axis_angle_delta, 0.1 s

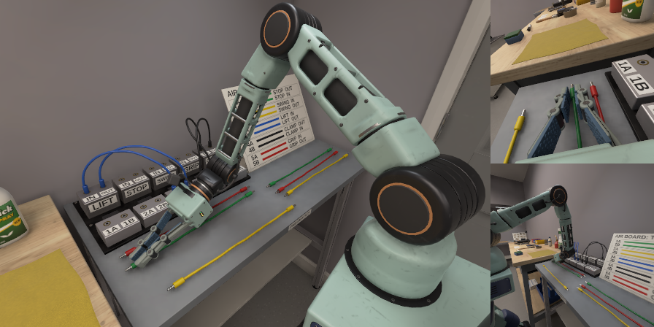R 462 222 21, 4 90 -44, 100 -4 0, 11. Base. Camera 42 395 518, 53 -67 -52, -77 -64 4

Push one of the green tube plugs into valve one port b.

position: -0.4 0.0 1.6; rotation: -1.00 0.01 -0.10 5.0; gripper: 0.0
base: 0.0 0.0 0.0
